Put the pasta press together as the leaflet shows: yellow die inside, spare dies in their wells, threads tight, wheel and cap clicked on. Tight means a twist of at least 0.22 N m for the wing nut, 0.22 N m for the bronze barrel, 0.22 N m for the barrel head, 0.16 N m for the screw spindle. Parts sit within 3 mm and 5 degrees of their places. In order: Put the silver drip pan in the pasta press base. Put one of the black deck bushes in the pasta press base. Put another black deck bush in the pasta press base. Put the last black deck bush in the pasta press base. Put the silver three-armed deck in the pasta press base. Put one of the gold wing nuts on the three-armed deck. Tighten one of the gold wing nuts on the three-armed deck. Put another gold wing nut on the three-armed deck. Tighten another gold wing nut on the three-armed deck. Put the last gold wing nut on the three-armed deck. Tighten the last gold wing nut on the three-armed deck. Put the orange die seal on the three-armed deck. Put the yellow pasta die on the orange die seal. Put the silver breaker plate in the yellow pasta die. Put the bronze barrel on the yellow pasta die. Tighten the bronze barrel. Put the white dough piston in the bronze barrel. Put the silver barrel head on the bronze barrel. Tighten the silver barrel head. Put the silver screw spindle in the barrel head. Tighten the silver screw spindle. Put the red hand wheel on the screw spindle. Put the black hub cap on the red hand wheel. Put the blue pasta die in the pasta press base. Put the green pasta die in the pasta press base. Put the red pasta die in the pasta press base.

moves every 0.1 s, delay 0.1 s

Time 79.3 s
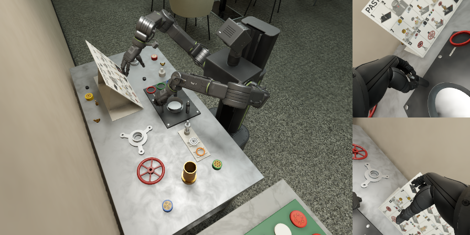C554 R450660439500600499422500437081t513490603i518589604m503589605r489590602l476588586e483644523 L480709428500600500599500515015t513473604i520446605m505446604r491464547l482464542e560647385

L501502500
hold
L501502500
L502502500
L502501500
L502500500
L501500500
hold
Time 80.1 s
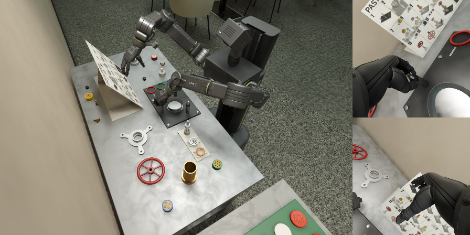C554 R450660439500600499422500437081t513490603i518589604m503589605r489590602l476588586e483644523 L480710428499600500599501515015t513474604i520446605m505447604r491464547l482464542e560647385

L501501500
Lt500488496m500504499
L501502500
L501501500
L502500500
hold
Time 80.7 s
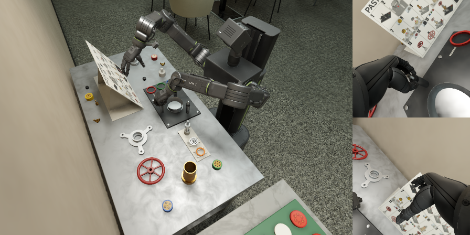C554 R450660439500600499422500437081t513490603i518589604m503589605r489590602l476588586e483644523 L480710428499600500599501515015t512474604i520447605m505447604r491464547l482464542e560647385

L502501500
hold
L501502500
hold
L502502500
L502500500
hold
L501501500t502489497m500505499
hold
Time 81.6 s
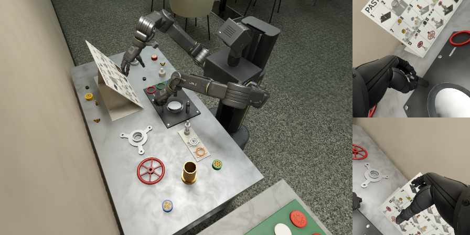C554 R450660439500600499422500437081t513490603i518589604m503589605r489590602l476588586e483644523 L480710429499600500599501515015t512474604i520447605m505447605r491464547l482464542e560647385

hold
L501502500
L502501500
L502500500
hold
L501501500
hold
L501502500
hold
L502502500
L502500500
hold
L503499500
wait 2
L502498500
hold
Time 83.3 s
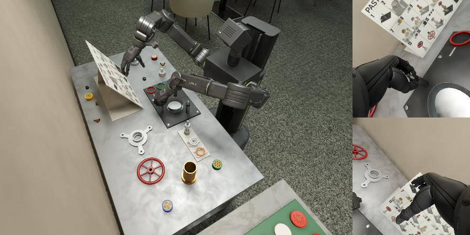C554 R450660439501600499422500437081t513490603i518589604m503589605r489590602l476588586e483644523 L480710428499600500599501515015t512473604i520446605m505446605r491464547l482464542e560647385

L502499500
L502500500
L502501500
L502502500
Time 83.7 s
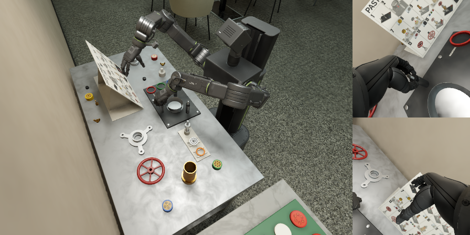C554 R450660439500600499422500437081t513490603i518589604m503589605r489590602l476588586e483644523 L480709428500600500599500515015t513473604i520446605m505446605r491464547l482464542e560647385

hold
hold
L501499500t502490497i498508498m500505498
Lt501495499i499503499m500502499
Lt500501500i500499500m500499500
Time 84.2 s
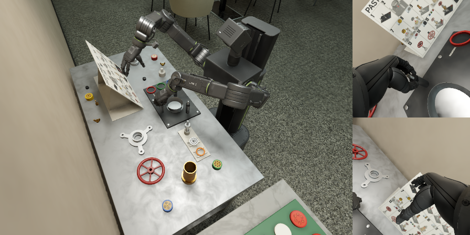C554 R450660439500600499422500437081t513490603i518589604m503589605r489590602l476588586e483644523 L480710428499600500599501515015t513473604i520446605m505446605r491464547l482464542e560647385

hold
Lt500502500i500498500m500498500
Lt500502500i500498500m500498500
Lt500504500i500496500m500496500
Lt500509500i500492500m500491500r500501504l500501503
Lt500509500r500501503l500501502
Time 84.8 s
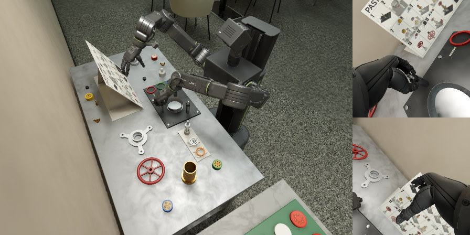C554 R450660439500600499422500437081t513490603i518589604m503589605r489590602l476588586e483644523 L480710429500600500599500515022t513477604i520443605m505443605r491464547l482464542e560647385

Lr500502506l500501504
Lr500500503l501502503
Lr500499503l501502503
Lr500500502l501501503
